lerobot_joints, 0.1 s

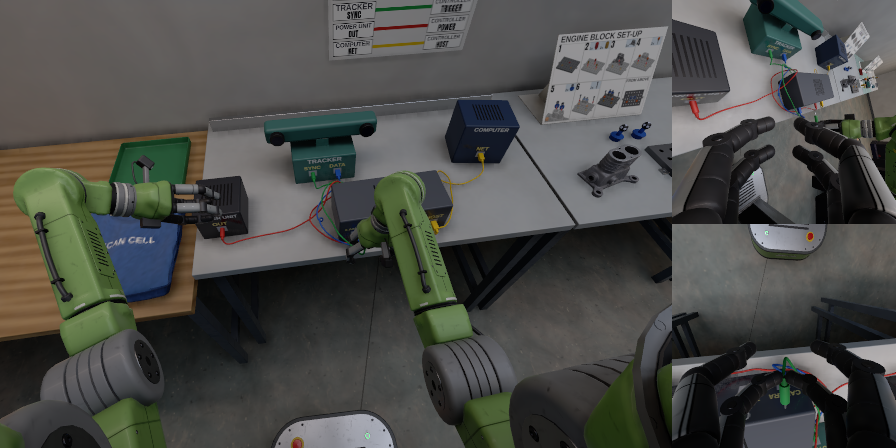R joints -5 -24 77 48 46 -115 -48, 500 -126 965, 11 15 -98, -5 99 14, 59, tips 18 -38 147, 18 38 147, -18 8 143, -18 -9 144. L joints 26 -13 85 32 96 -125 114, 557 211 1119, 32 -71 -63, -23 -70 67, 20, tips 18 18 147, 18 -18 146, -18 -18 147, -18 18 147. Torso joints 831. Base. Head -6 55. Camera 105 -7 1667, 57 -6 -82, -11 -99 0
{"right_j1.pos": -5.0, "right_j2.pos": -24.4, "right_j3.pos": 77.2, "right_j4.pos": 48.0, "right_j5.pos": 46.1, "right_j6.pos": -115.1, "right_j7.pos": -48.0, "right_grip.pos": 47, "right_thumb_x.pos": 18.3, "right_thumb_y.pos": -37.7, "right_thumb_z.pos": 146.7, "right_index_x.pos": 18.4, "right_index_y.pos": 37.5, "right_index_z.pos": 146.9, "right_middle_x.pos": -18.4, "right_middle_y.pos": 8.3, "right_middle_z.pos": 143.5, "right_ring_x.pos": -18.4, "right_ring_y.pos": -8.8, "right_ring_z.pos": 143.9, "left_j1.pos": 25.8, "left_j2.pos": -12.9, "left_j3.pos": 85.5, "left_j4.pos": 32.0, "left_j5.pos": 95.8, "left_j6.pos": -124.8, "left_j7.pos": 114.1, "left_grip.pos": 16, "left_thumb_x.pos": 18.4, "left_thumb_y.pos": 17.9, "left_thumb_z.pos": 147.0, "left_index_x.pos": 18.4, "left_index_y.pos": -17.9, "left_index_z.pos": 146.1, "left_middle_x.pos": -18.4, "left_middle_y.pos": -17.9, "left_middle_z.pos": 146.6, "left_ring_x.pos": -18.4, "left_ring_y.pos": 18.3, "left_ring_z.pos": 146.8, "t1.pos": 830.6, "forward.pos": 0.0, "left.pos": 0.0, "turn_left.pos": 0.0, "pan.pos": -6.1, "tilt.pos": 54.9}

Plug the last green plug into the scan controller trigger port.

{"right_j1.pos": -2.4, "right_j2.pos": -21.3, "right_j3.pos": 72.0, "right_j4.pos": 46.4, "right_j5.pos": 39.5, "right_j6.pos": -113.5, "right_j7.pos": -52.5, "right_grip.pos": 48, "right_thumb_x.pos": 18.3, "right_thumb_y.pos": -38.2, "right_thumb_z.pos": 147.0, "right_index_x.pos": 18.4, "right_index_y.pos": 37.8, "right_index_z.pos": 147.0, "right_middle_x.pos": -18.4, "right_middle_y.pos": -7.0, "right_middle_z.pos": 135.7, "right_ring_x.pos": -18.4, "right_ring_y.pos": 7.5, "right_ring_z.pos": 135.1, "left_j1.pos": 25.8, "left_j2.pos": -12.9, "left_j3.pos": 85.5, "left_j4.pos": 32.1, "left_j5.pos": 95.8, "left_j6.pos": -124.8, "left_j7.pos": 114.1, "left_grip.pos": 16, "left_thumb_x.pos": 18.4, "left_thumb_y.pos": 17.8, "left_thumb_z.pos": 147.0, "left_index_x.pos": 18.4, "left_index_y.pos": -18.0, "left_index_z.pos": 146.1, "left_middle_x.pos": -18.4, "left_middle_y.pos": -17.8, "left_middle_z.pos": 146.7, "left_ring_x.pos": -18.4, "left_ring_y.pos": 18.0, "left_ring_z.pos": 146.7, "t1.pos": 830.6, "forward.pos": 0.0, "left.pos": 0.0, "turn_left.pos": 0.0, "pan.pos": -6.1, "tilt.pos": 54.8}
